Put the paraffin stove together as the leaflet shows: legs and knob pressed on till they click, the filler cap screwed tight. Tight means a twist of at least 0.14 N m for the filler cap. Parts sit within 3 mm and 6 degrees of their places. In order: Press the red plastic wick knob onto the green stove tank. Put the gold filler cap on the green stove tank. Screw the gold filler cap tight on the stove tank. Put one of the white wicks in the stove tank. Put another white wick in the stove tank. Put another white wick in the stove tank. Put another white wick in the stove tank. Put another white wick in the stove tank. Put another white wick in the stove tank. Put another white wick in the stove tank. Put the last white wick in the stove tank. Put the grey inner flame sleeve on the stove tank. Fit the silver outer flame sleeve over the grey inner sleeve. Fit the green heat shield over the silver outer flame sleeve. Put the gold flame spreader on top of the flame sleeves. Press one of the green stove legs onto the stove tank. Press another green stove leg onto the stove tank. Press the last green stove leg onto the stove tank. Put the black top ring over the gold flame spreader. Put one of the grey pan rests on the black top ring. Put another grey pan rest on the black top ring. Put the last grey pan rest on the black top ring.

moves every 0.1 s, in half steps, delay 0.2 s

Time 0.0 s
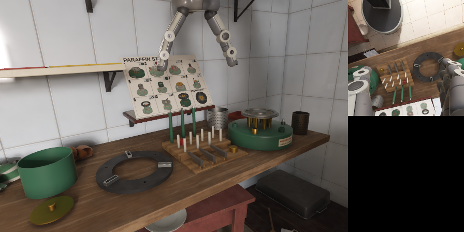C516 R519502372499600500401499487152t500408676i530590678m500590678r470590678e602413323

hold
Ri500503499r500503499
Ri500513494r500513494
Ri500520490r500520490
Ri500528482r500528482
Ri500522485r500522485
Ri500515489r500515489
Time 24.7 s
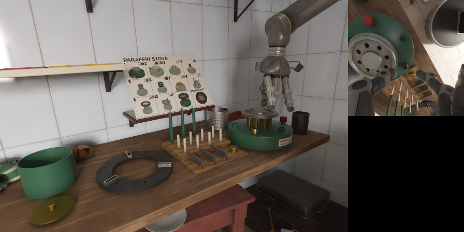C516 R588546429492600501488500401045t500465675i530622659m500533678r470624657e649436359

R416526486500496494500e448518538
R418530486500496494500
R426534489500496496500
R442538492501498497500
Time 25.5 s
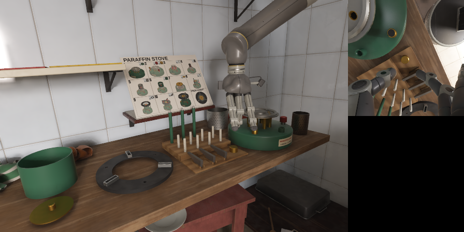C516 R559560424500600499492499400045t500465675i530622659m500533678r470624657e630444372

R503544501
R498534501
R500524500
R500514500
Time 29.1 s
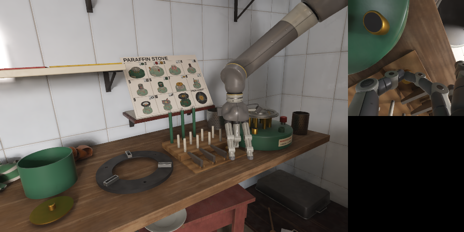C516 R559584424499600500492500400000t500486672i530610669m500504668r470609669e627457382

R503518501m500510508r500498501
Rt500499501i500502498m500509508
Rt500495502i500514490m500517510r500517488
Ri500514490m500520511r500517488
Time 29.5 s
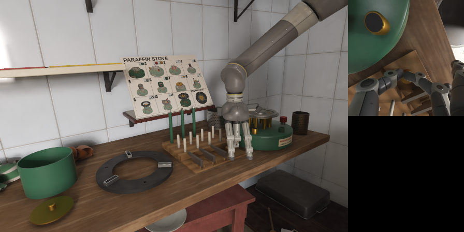C516 R559583425499600500492500400000t500482674i530607671m500504668r470603672e627457381

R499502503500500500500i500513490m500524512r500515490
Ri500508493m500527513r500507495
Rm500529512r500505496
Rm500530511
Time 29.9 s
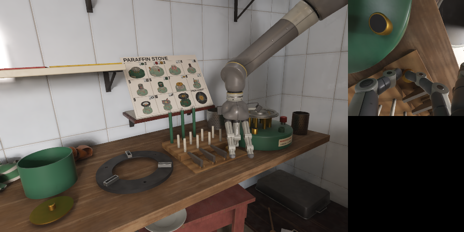C516 R559582426499600501492501400007t500478676i530621661m500509672r470621660e627456381

Rm500532511
Rm500533511
R501514491m500535510
R501512491m500536509
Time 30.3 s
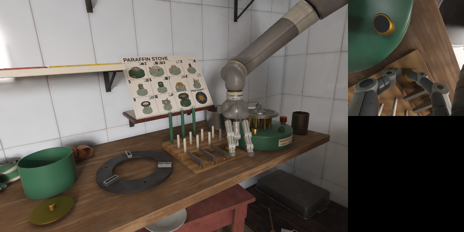C516 R559581426499600501492501400011t500478676i530623659m500512675r470624657e627456381

R500510489m500536508
R498508490t500496500m500538506
R497504491497502499500t500487500m500546502
R492502490t500487500m500544500
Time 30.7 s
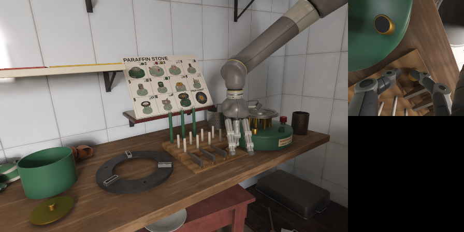C516 R559580426499600501492501400021t500478676i530623659m500522679r470624657e628455380

R490504491499504498500m500529497
R486502492499506498500m500510497
R486496492499506498500m500478499
R488496492499506498500m500469499
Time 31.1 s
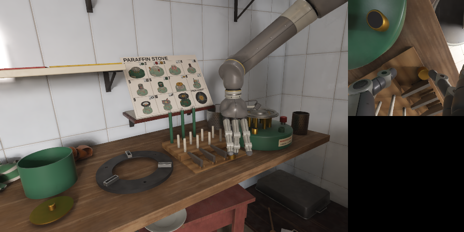C516 R557580424499600499489499401078t500465676i530623659m500566680r470624657e626455380

R492500495m500472499
R492500496500502500500
Rm500494499
hold
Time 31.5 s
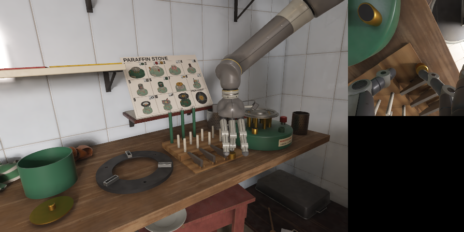C516 R555580422500600499486499401048t500465676i530623659m500536679r470624657e624455380

hold
R500498500
R499496498
R500492494500498500500
R500488487500494500500
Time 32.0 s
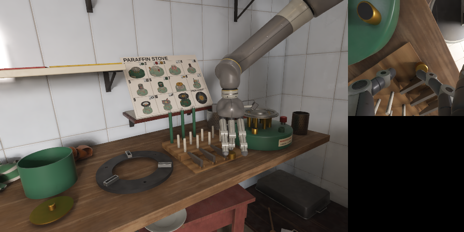C516 R554579422500600499486499401046t500464676i530623659m500534678r470624657e624455380

R497488482500488500500
R498492477500484500500
R498496471501478502500
R497498469501474502500
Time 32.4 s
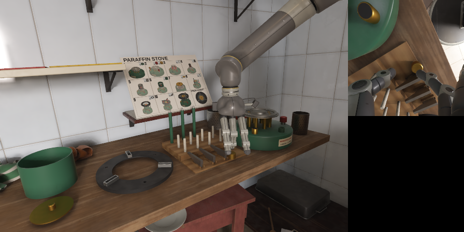C516 R554577418500600499494499400046t500464676i530623659m500534678r470624657e624452378

R497502475500478500500
R497508482500484500500
R498510488500490500500
R500510494500494500500
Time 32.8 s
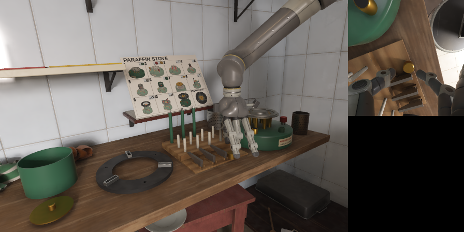C516 R553578413500600499510499401046t500464676i530623659m500534678r470624657e625450377

R501508497
R502506499
hold
hold
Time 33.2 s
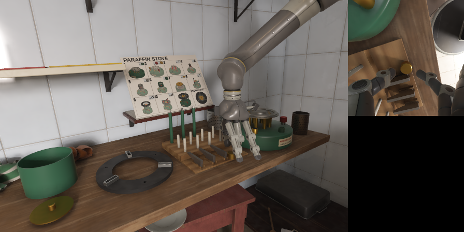C516 R553579412500600499513499401046t500464676i530623659m500534678r470624657e625451378

hold
R500502500
R500504500
R500506500
R500508500
R499512498
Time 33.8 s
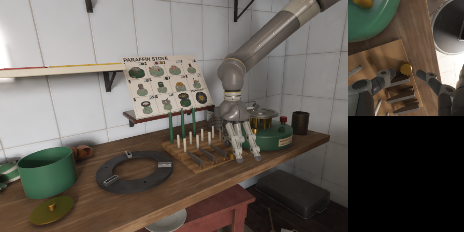C516 R553580412500600499513499401046t500464676i530623659m500534678r470624657e625451378

R499512498
R500512500
R500510500
R500510500e504510505
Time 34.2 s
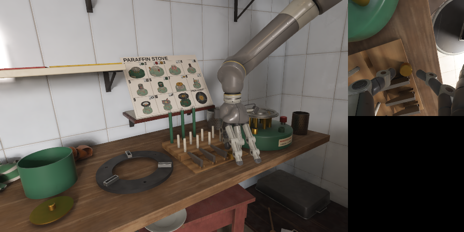C516 R553582412500600499513499401046t500464676i530623659m500534678r470624657e624453379

R499510498
R499510498
R499510498500498500500
R500508500
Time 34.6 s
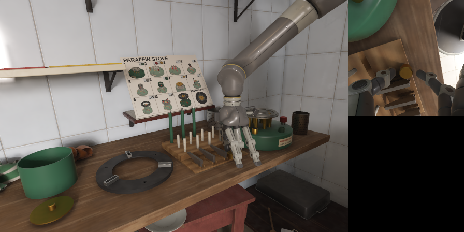C516 R553585412500600499513499401046t500464676i530623659m500534678r470624657e624455380

hold
R500500500
hold
Rt500499500
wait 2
